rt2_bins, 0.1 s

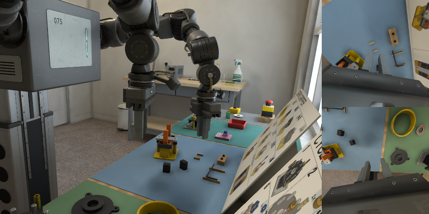R 440 -138 160, 0 0 -100, 11 -99 0, 30. L 573 105 92, -1 0 -100, 71 -70 0, 18. Base. Camera 654 -676 361, -28 93 -23, 95 30 4

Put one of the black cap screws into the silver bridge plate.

0 128 128 128 128 128 128 185 135 129 125 128 128 142 213 128 128 128
